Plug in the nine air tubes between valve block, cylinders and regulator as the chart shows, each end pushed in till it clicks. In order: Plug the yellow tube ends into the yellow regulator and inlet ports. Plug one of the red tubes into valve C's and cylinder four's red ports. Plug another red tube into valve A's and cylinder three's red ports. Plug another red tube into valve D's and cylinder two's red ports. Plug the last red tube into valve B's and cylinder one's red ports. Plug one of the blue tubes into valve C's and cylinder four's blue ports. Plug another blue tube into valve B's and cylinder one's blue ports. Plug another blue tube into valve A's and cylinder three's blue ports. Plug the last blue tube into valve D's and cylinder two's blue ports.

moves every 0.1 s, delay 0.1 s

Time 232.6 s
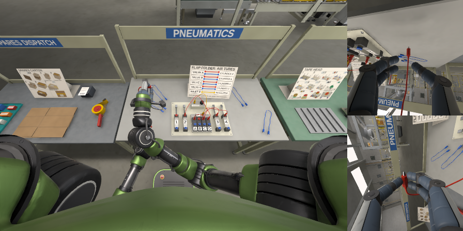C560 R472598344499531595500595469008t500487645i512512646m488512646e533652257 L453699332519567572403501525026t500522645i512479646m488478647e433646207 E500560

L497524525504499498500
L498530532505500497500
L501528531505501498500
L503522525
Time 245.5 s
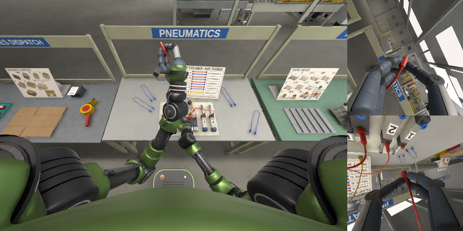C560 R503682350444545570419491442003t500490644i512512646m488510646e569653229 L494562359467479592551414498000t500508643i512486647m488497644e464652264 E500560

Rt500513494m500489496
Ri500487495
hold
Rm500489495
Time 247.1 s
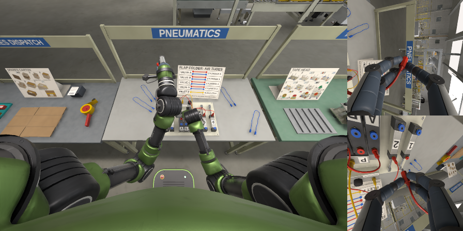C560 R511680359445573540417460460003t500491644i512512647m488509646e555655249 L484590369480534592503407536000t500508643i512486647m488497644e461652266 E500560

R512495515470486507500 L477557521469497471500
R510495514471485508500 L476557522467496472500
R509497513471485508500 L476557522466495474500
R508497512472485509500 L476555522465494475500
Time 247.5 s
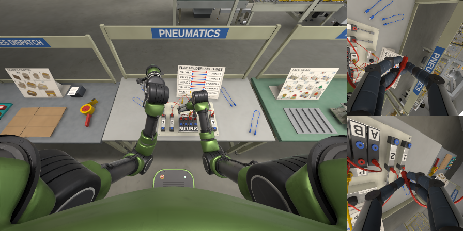C560 R514678364434575503429439466003t500491644i512512647m488509646e551651272 L476611377496570571472431567000t500508643i512486647m488497644e460650273 E500560

R510496513474487508500 L477553521465494477500
R513494515478490508500 L478550520464494479500
R523492525489495505500 L480547519463494481500
R532492534499500503500 L482544518462495483500
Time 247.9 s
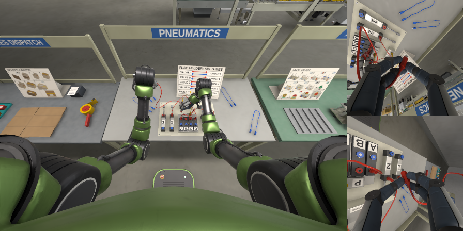C560 R518677368429564471440423477003t500491644i512512647m488509646e552642293 L469631384515592536453475585000t500508643i512486647m488497644e456645286 E500560

R537500536501503500500 L485540516461495484500
R535512530498504500500 L487538513461496486500
R521530509496501499500 L489535511462496488500
R506543489498498499500 L491536509464496490500
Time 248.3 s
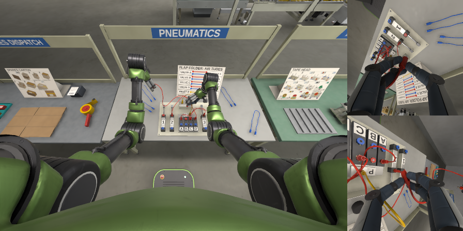C560 R530678380427562471441422480003t500491644i512512647m488509646e557634304 L464646389533594492448525581000t500508643i512486647m488497644e451635303 E500560

R496544478503496498500 L495547506471495494500
R494536479510497498500 L500560502480496497500
R496523484518499497500 L511570493492498499500
R497514487525501496500 L522572486501500500500
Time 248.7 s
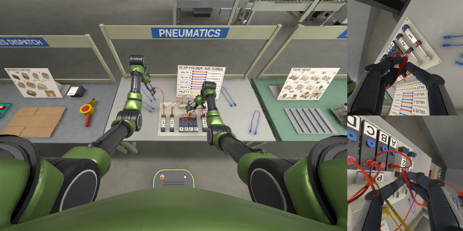C560 R530693374429565472440424474003t500491644i512512647m488509646e557637300 L463663390541583463447555565000t500508643i512486647m488497644e448625314 E500560

R498509489530501494500 L532572478506501500500
R498508490532502494500 L534569475510502500500
R498510490533501493500 L528561476518502498500
R498512490533501493500 L519552480526501496500
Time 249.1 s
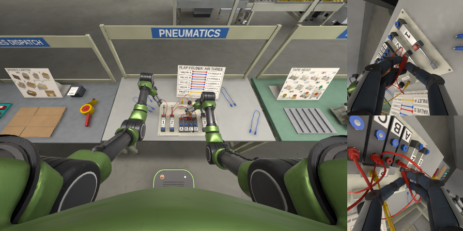C560 R529697372434575498435442451003t500491644i512512647m488509646e556648281 L474688384541585467449551569000t500508643i512486647m488497644e451633306 E500560

R498513490530500493500 L509540485529500495500
R497512490527499494500 L504529489526500495500
R498509493519499496500 L501517493518499496500
R499505496511499498500 L500509496510499498500
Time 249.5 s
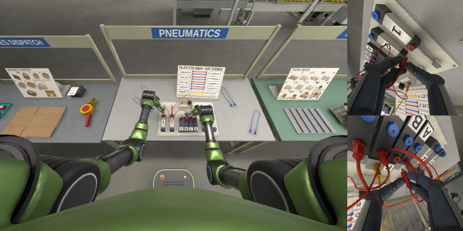C560 R528702370440577524432468434003t500491644i512512647m488509646e555654260 L477702380545589494452530582000t500508643i512486647m488497644e451647285 E500560

R500502499
R500501500502500500500
L500500500
R500499498
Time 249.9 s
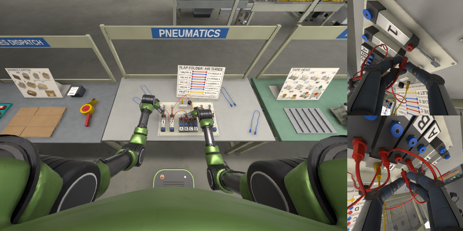C560 R528703370441575529432473432003t500491644i512512647m488509646e555655255 L477704380546589500451526583000t500508643i512486647m488497644e450649279 E500560

hold
hold
hold
hold
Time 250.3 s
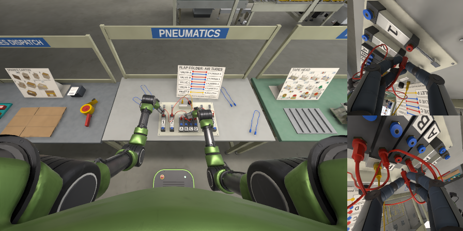C560 R528702369441575529432473432003t500491644i512512647m488509646e555655255 L477704380546589500451525583000t500508643i512486647m488497644e450649279 E500560

hold
hold
hold
hold
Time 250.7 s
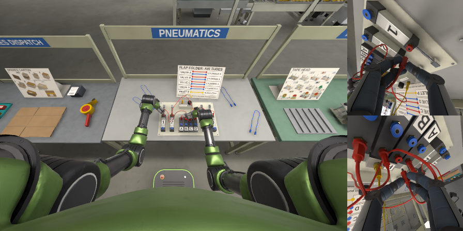C560 R528703369441575529432473432003t500491644i512512647m488509646e555655254 L477704380546589500451525583000t500508643i512486647m488497644e450649279 E500560

R500501499 L500500498
R501507498501500502500 L500507498
R502514498502500505500 L501514498
R502517498 L501516499
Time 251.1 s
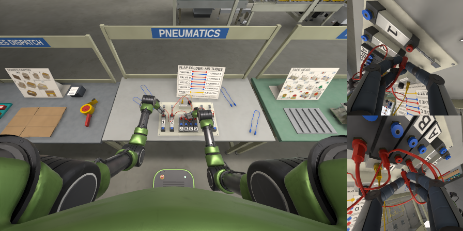C560 R528704369440574530432473432003t500491644i512512647m488509646e555655255 L477705380546589500451526583000t500508643i512486647m488497644e450649279 E500560

R501515498 L501514499
R500512498 L500510499500500501500
R500510498 L500508499
R500509498 L500507500
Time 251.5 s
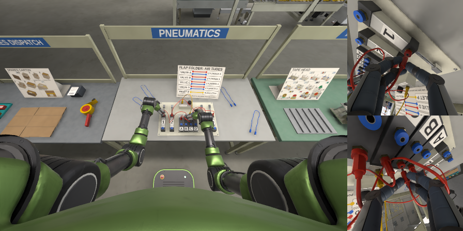C560 R529709369438572530433472431003t500491644i512512647m488509646e556655254 L478710380545589499451526583000t500508643i512486647m488497644e450649279 E500560

R499509498 L500507500
R499509498 L500507499
R500510499 L500508499
R500511499 L500510499
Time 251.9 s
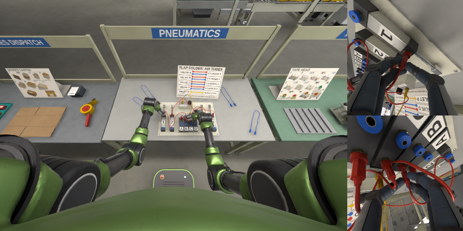C560 R529711370438572531433472431003t500491644i512512647m488509645e556655255 L478712381545589500451525583000t500507643i512486647m488498644e450648281 E500560

R500513499 L500512500
R500514499 L501513499
R500515499 L501513499t500490496i500518493
L501510499
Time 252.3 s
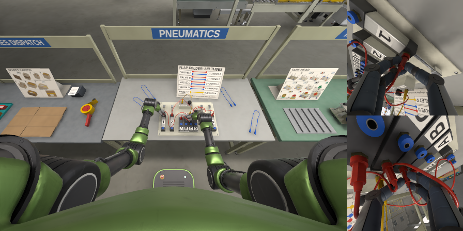C560 R529713371438572531433472431003t500492643i512513647m488510645e556655257 L478714382545589500451525583000t500506642i512485647m488498644e450648283 E500560

hold
L501509499
hold
hold
R500508499 L501507498t500492497i500513496m500505498
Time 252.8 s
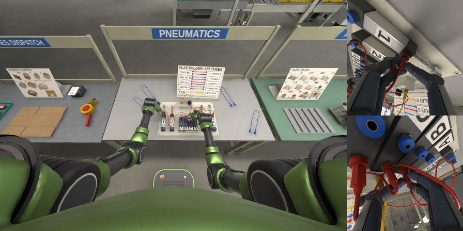C560 R529713372437571531433472431003t500492643i512513647m488510645e556655258 L478714382545589500451525583000t500506642i512485647m488498644e450648284 E500560

R500506499t500505497i500491496m500494497 L501505498t500497499i500505499m500502499
R500505499t500494501i500500499m500503500 L501504499t500501500i500499500m500499500
R501504498t500486503i500507500m500510501 L500502499t500502500i500498500m500498500
R503502497t500485503i500508500m500511501 L494493498t500503500i500497500m500497500
R505499495t500486502i500507500m500511502 L487479498500500499500t500504500i500497499m500495500
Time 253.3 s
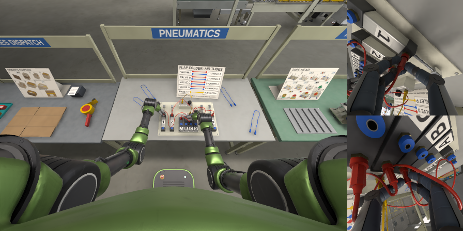C560 R529713371438572530433471431010t500488643i512516646m488513645e556655256 L478715381545589499451525583001t500508643i512482648m488497644e451648282 E500560

R507494494t500491501m500507501 L478464498502497498500t500511502i500494499m500484502
R509490493t500494501i500501500 L474456497503492495500t500511502i500494499m500482502
R510488493m500499500 L476461497503482488500t500509502i500498499m500481501
R512487493t500499500i500499500 L481472497503473482500t500505501i500502499m500487500
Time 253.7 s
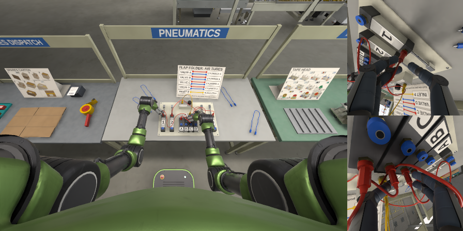C560 R531712368438572530433471431032t500474646i512522646m488524647e556655253 L472705380547588503448525582019t500516644i512477647m488484646e448649277 E500560

R514486493m500497500 L486482498502468477500t500503501i500503500m500492500
R516484492t500502500 L489487499501466475500
R518482490t500502500 L490488500500466474500m500500501
R520480489501501500500t500506498i500496499m500496499 L491489500499466474500m500503500
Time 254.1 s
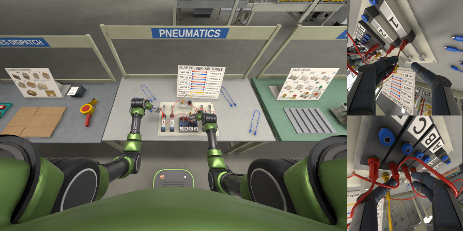C560 R535707366438572530433471431031t500473646i512521646m488522647e556655251 L467697380562574524431538561030t500522645i512478647m488470647e446652269 E500560

R517476487503502499500t500503499i500500501m500499500 L491489500499466474500m500505500
R512474486505503499500t500503499 L491491500498467474500m500506499
R503472486506503499500i500502501m500501500 L491492501497467473500m500506499
R496473487507502499500i500501500m500501500 L491493502497468473500m500506499
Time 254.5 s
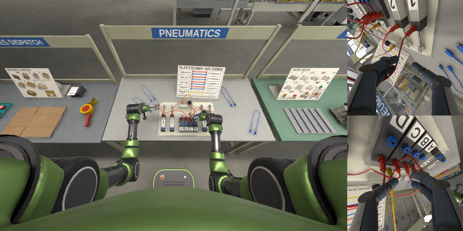C560 R541700363439572533432474432026t500477645i512520647m488520647e556655246 L463693382567554551427562530029t500522645i512478647m488474647e445654261 E500560

R489474489506500499500 L491494504497468472500m500505500
R485475490506499499500 L491495505496468472500
R482476491505498499500t500499500 L490496506495468472500m500502500
R480477491505497500500 L491498506495468472500
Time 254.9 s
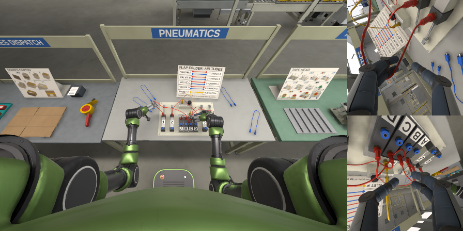C560 R538691359440570539431480431026t500478645i512521647m488521647e556655239 L460690384557535574446584502026t500522645i512478647m488480646e445655256 E500560

R479478491505497500500 L491500506494469472500
R477479491505497500500 L491501506494469471500m500497500
R476479493505497500500 L491502506493469471500m500495501
R475480495504496500500 L490503507493469471500m500492501
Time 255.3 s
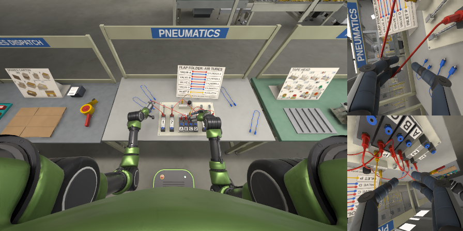C560 R531683357439568542433484428027t500477645i512521647m488521647e556655235 L457691386536526590480596480023t500522645i512479647m488485645e445655253 E500560

R474481497504496500500 L490504507492469471500m500491502
R473482499504496501500 L490505507491469470500m500489502
R471484502504497501500 L489505507491469470500i500493501m500488502
R470485504504497501500 L489505508491469470500i500489502m500487502
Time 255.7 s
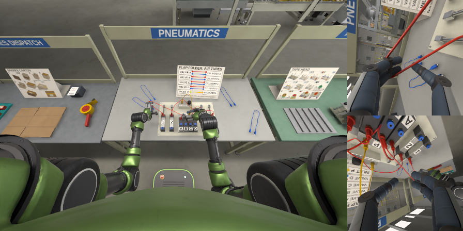C560 R522676356437566542436488424027t500477645i512521647m488521647e557654235 L454694388509527596522593471019t500522645i512487645m488485645e445655254 E500560

R470487506503497500500 L488506508491469470500i500486503m500487502
R470489508503497500500 L491508507490469470500i500492502m500488502
R472490511502497501500 L494508506489469471500i500499500m500488502
R473492512502497501500 L495507506489470471500i500501500m500487502
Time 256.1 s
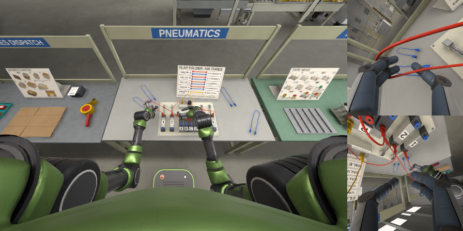C560 R513672358436564543439491422027t500477645i512521647m488521647e558655239 L452698390485539591562575478026t500522645i512477647m488482646e446654257 E500560

R474493514502498501500 L495508506489470472500
R474494514 L495507506489470472500i500501500m500487502
R474495516501499501500 L494508507488470472500i500501500
R473495517501499500500 L493508507487469472500m500497500
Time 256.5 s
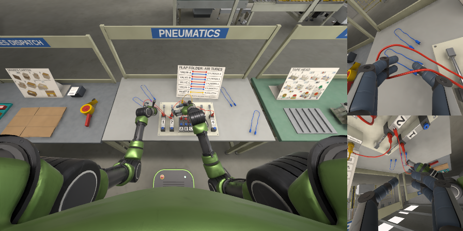C560 R503669363434562542441492420027t500477645i512521647m488521647e556655246 L450702391470558576588547498031t500524646i512478647m488475647e446654264 E500560

R474497518 L494511506486470473500t500494498i500504499m500509498
R476498518 L495510505486470474500t500490496i500508497m500516496
R477498519 L496510504486470474500t500501500i500501500m500505499
R478499519 L496511504485469474500i500498500m500502500
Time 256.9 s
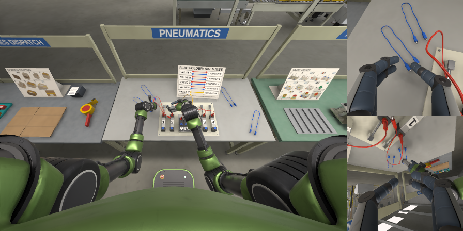C560 R495668369434562542442492419027t500477645i512521647m488521647e553655254 L449706393469579553594519527022t500518644i512481646m488477646e447651273 E500560

R479499518 L496512504484469475500i500496501m500498501
R481500516499499500500 L495512504483470476500i500497501
R483499514 L495513504482470476500
R485499512 L495515504481471478500
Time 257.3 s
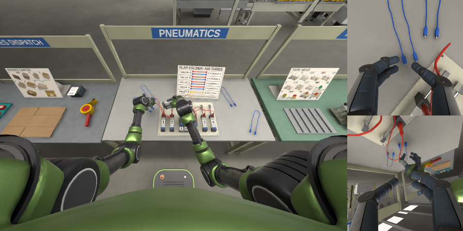C560 R487668376433562542442492419027t500477645i512521647m488521647e549653262 L447711395481595527581499559026t500522645i512479646m488479646e445647283 E500560

R488499510 L496519503483478483500
R491500508 L498522502487486490500
R495499505 L499518500492493495500
R498499502 L500510499
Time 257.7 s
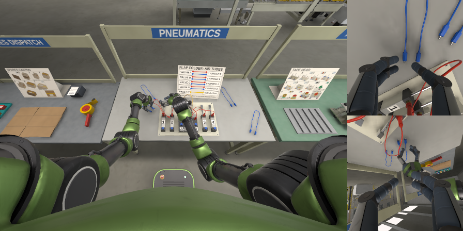C560 R482668380433562541442492419027t500477645i512521647m488521647e546652267 L446718395499600503560498580027t500522645i512479647m488479646e442641295 E500560

hold
L501500498
hold
hold
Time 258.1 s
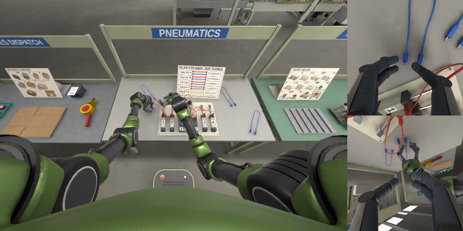C560 R482668381433562541442492419027t500477645i512521647m488521647e546652267 L446720395500600500558500582027t500522645i512478647m488479646e442639298 E500560

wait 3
L501498499
hold
hold
R501499499 L501499499
hold
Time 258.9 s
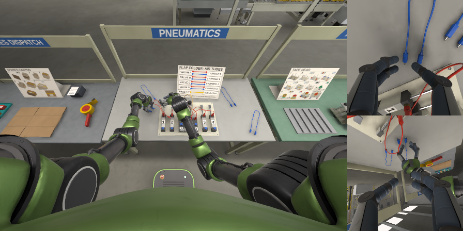C560 R482668381433562541442492419027t500477645i512521647m488521647e546652268 L446720395500600500558500582027t500522645i512479647m488479646e442639298 E500560

hold
L502487498501502501500
L504477496504504503500
L506474493510512509500
R501499498 L507480490516519516500
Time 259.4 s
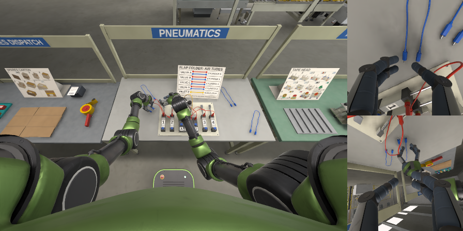C560 R482668381433562541442492419027t500477645i512521647m488521647e546652267 L447716395498600503560499580027t500522645i512479647m488479646e442640296 E500560

L507485489519525521500
L507488490520527523500
L507490491518528524500
L507492491517529525500
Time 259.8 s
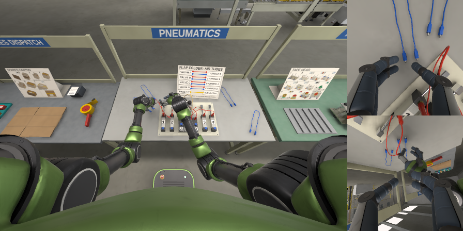C560 R482668381433562541442492419027t500477645i512521647m488521647e545652268 L448711393479594528581501559027t500522645i512478647m488479646e446648282 E500560

L507493491515529526500
L507493490515529527500
L506493490514528527500
L506493490513528527500
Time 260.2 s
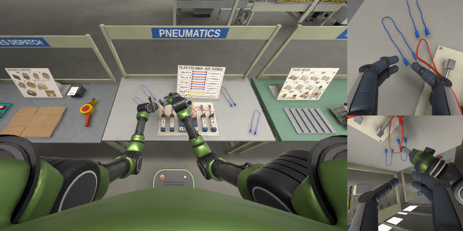C560 R482668381433562541442492419027t500477645i512521647m488521647e545652268 L450708390466577554593521529027t500522645i512478647m488479646e447652270 E500560

L505494491512528527500
L505494491512528528500
L505495491511528528500
L505494491511528529500
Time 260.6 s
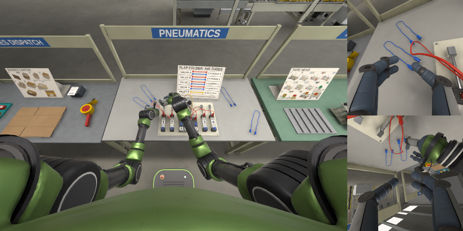C560 R482668381433562541442492419027t500477645i512521647m488521647e545652268 L452705388466555576587549503027t500522645i512478647m488479646e447654261 E500560

L505494491510527529500
L505494491510527529500
L505494491510527529500
L504495492510527530500
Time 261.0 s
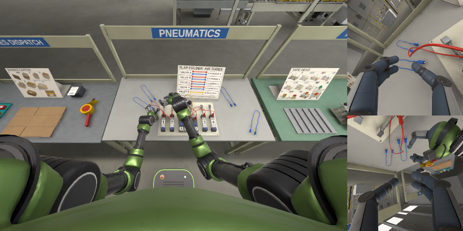C560 R482668381433562541442492419027t500477645i512521647m488521647e545652268 L454703386478535591562577485027t500522645i512478647m488479646e447655253 E500560

L504495492509527530500
L504494493509527531500
L504494492508526531500
L504494492508526531500
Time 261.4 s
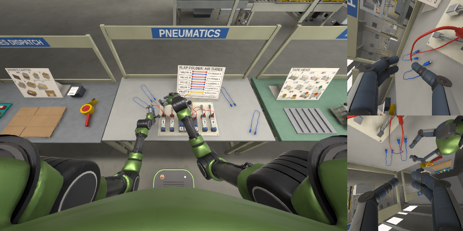C560 R482668381433562541442492419027t500477645i512521647m488521647e545652268 L456701384500520598524595480027t500522645i512478647m488479646e446655248 E500560

L504494492508526531500
L505494492507526531500
L505494492507525532500
L505493492507525532500
